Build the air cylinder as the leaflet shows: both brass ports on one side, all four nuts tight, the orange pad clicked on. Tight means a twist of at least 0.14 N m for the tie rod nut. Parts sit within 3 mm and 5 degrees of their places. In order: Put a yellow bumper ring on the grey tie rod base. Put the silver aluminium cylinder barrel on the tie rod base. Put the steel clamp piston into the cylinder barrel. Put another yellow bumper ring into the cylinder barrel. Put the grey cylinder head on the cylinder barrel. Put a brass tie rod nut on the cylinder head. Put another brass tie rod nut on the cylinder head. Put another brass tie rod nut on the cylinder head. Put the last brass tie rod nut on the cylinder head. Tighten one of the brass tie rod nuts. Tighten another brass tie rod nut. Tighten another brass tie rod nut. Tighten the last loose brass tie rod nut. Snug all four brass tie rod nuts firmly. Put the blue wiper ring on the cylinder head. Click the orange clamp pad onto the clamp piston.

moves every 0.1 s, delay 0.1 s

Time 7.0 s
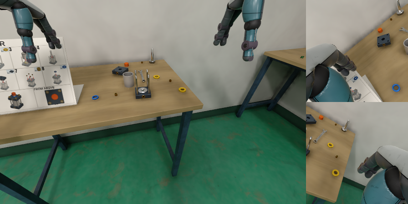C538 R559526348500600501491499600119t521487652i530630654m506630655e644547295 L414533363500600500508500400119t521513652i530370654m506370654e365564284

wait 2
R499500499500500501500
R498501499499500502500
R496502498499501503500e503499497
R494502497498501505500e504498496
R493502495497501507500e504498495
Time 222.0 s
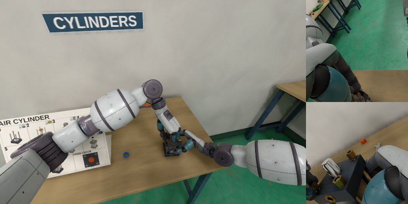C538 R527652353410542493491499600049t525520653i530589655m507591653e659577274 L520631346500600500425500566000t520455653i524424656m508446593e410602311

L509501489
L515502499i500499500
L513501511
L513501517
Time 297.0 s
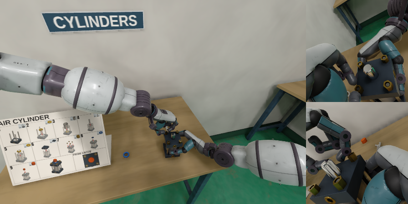C538 R527652352410542492491499600049t524517653i530586654m508588652e660576274 L519636361500600501412501452004t523456632i526419636m509444579e399529320

Lt501496498i501507497
Lt500501500i500499500
hold
Li500499500
Lt500502500i500499500
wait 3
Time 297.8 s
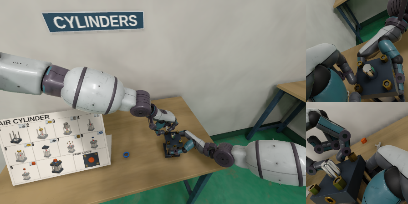C538 R527652352410542492491499600049t524517653i530586654m508588652e660576274 L519636361500600501412501452007t523458632i525417636m509444579e399529320

hold
L505503494499500500500
L505503495499497500500i500500499
L505503495499492500500
L505502495499488501500
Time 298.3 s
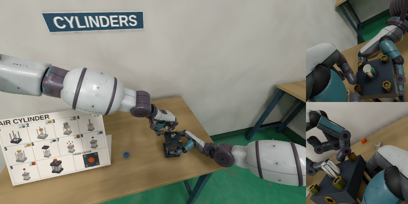C538 R527652352410542492491499600049t524518653i530586654m508589653e660576274 L519636361500600500414501449008t523458632i525417636m509444579e398530320

L505502495500486501500e498515500
L504502497500485500500e499516500
L504501498500484500500e499516501
L503502499500483500500i500501500e501517502
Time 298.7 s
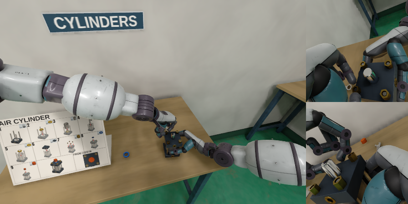C538 R527653353410542493491499600049t524518653i530586654m507589653e659577274 L519637360500600500427500432008t523459632i525416636m509444579e396536320

L501501500500483500500
L500501501500484500500
L500501502500486500500t500499500
L500501502501489500500
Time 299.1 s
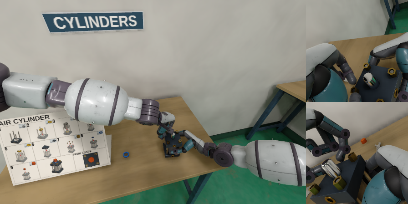C538 R527652353410542493491499600049t524518653i530586654m507589653e659577274 L520636359500600500442500418008t523459632i525417636m509444579e396542321

L500502502500492501500i500501500
L500502501500495501500i500502500
hold
hold
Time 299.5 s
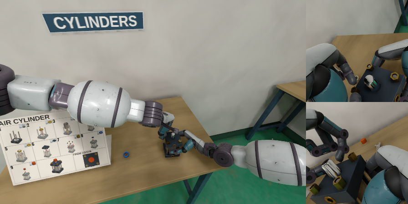C538 R527652353410542493491499600049t524518653i530586654m507589653e659577274 L519636359500600500453500412007t523459632i526418636m509444579e398544321

hold
Lt501500501i500504500m500501514
Lt501499501i501506500
Lt501498501
Lt501502500i501502499
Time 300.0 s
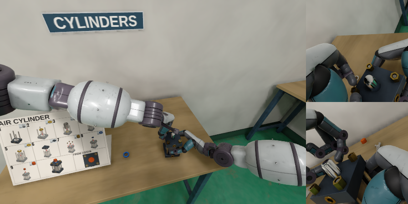C538 R527652353410542493491499600049t524518653i530586654m507589653e659577274 L519636359500600500453500412005t523459633i526421636m509446590e398544321

Lt501498498i501505497m500500499
Lt501493496i502510495m500501496
Lt502488494i503514492
Lt502488494i503515492m500500496
Li503515492m500500496
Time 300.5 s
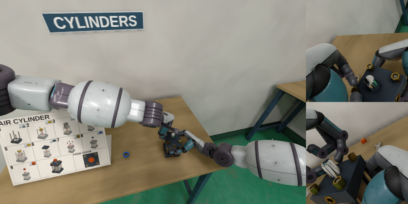C538 R527652353410542493491499600049t524518653i530586654m507589653e659577274 L519636360500600500453500412003t524458632i526422636m509446589e398545321

Lt501488495m500500496
Lm500500496
Lm500500496
Lm500500496
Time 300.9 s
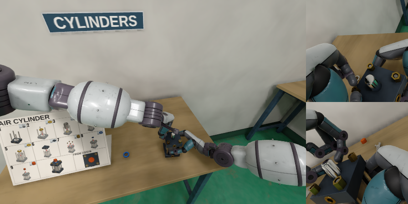C538 R527652353410542493491499600049t524518653i530586654m507589653e659577274 L519636360500600501454501411003t525457632i527422636m509446584e398545321

Lm500500496
Lm500499497
hold
Lm500499499
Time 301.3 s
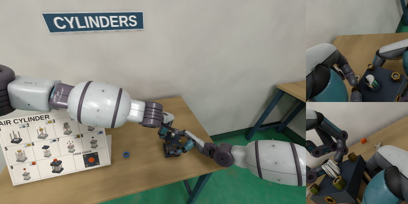C538 R527652353410542493491499600049t524518653i530586654m507589653e659577274 L519636360500600501454501411003t525457632i527422636m509445579e398545321

hold
hold
hold
hold
hold
hold
hold
hold
hold
Li502516492
hold
Li503515492
hold
Lt500489495
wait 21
L502501501499505500500e500494500
L502501501499511500500
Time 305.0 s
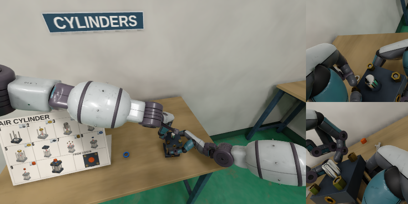C538 R527652353410542493491499600049t524518653i530586654m507589653e659577274 L519636360500600501453501411003t525457632i526422636m509444579e398545321

L502501500499516500500
L503501500499519500500
L503502499499520500500t499489495i503516492e498484499
L504502498498520500500
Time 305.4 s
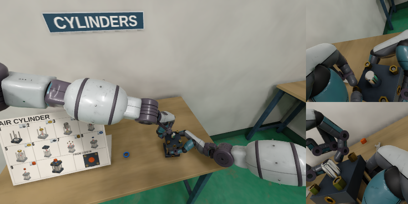C538 R527652353410542493491499600049t524517653i530586654m507588652e660577274 L519636360500600501439501421004t526457632i526422636m509444579e396541320

L504502497498519500500
L505502496498519500500
L505502495499520500500e510477502
L505503494499520500500t502489494i503515492e514474503
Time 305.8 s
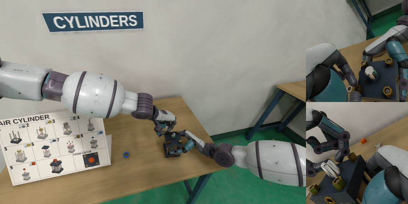C538 R527652353410542493491499600049t524517653i530586654m508588652e660577273 L519636361500600501419500441002t523456632i526422636m509444579e397534320

L505502493499516500500t503489495i503516492e512479503
Le507490502
hold
L505502491i503516492
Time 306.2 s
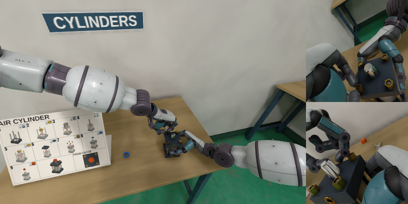C538 R527653353410542492491499600050t524517653i530585654m508588652e659577274 L519636362500600500411500455000t523454631i526423636m509444579e400527321

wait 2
Lt503489495
Lt503490495m500500501
Lt502497498i502510495m500501505
Lt502506501i501501498m500502509
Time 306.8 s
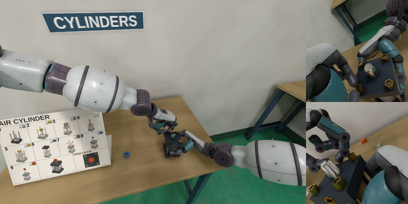C538 R527653353410542492491499600050t524517653i530585654m508588652e659577274 L519636362500600500411500455000t523454632i526423636m509445579e400527321

Lt501510502i500497499m500500508
Lt501511502m500500508
Lt500506501i500498499m500500506
Li500502498
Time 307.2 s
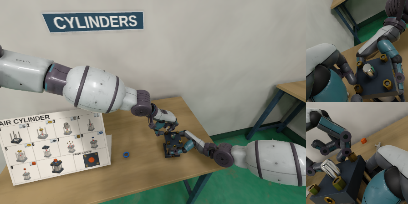C538 R527653353410542493491499600049t524517653i530585654m508588652e659577274 L519636361500600500411500455011t524464633i525417637m509446590e400527321

hold
Li501503498
Lt500499500i501504498
Li501505498
hold
Li501506497
hold
Li501506497
hold
L504501494500499500500i502507497
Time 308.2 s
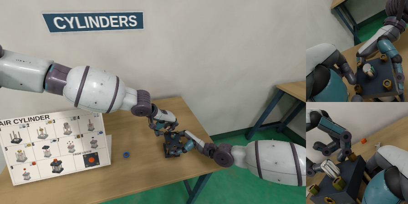C538 R527653353410542493491499600049t524517653i530585654m508588652e659577274 L519637361500600500411500454011t524464633i525417636m509446592e400527321

L504501493500495500500
L504501493499490500500i502507496
L504501494499487499500i502508496
L504501495500488499500
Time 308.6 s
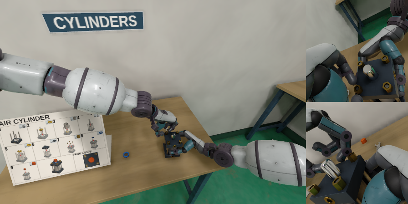C538 R527653353410542493491499600049t524517653i530585654m508588652e659577274 L519637361499600500415499447011t524463633i526418636m509446592e399530321

L503500496501490499500t500501500i501506497
L503500496500493500500t501498499i501504498m500500499
L503500497500493500500t501496498m500500496e500505501
L503501498500490500500
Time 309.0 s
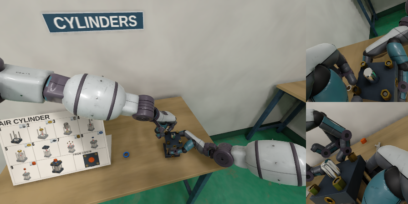C538 R527653353410542493491499600049t524517653i530585654m508588652e659577274 L519637360500600500425500434012t523465634i526418636m509446592e397536320

L502501498500487499500m500500496
L502500499500486499500t504496498i501505498m500500496
L502500499500488500500m500500496
L502501500500492500500t505495499m500500496
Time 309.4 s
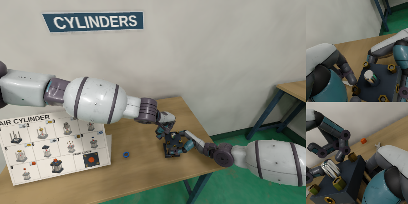C538 R527652353410542493491499600049t524517653i530585654m508588652e659577274 L519636360500600500437500422012t521465633i526419635m509446587e396540320

L503501500500495500500t502494498i501506497m500500496
Lt501491497i502510495
Lt500490496i502513494m500499497
hold
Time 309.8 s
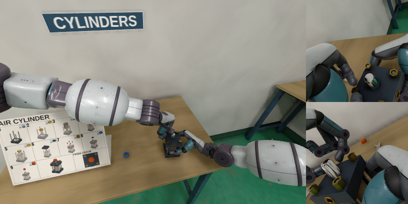C538 R527652353410542493491499600049t524517653i530585654m508588652e659577274 L520636360500600500444500417006t525460632i526420635m509446582e397542321

Lt501490496i503514494m500499498
Lm500499498
Lt501489495i503514494
Lt501490496i501509497
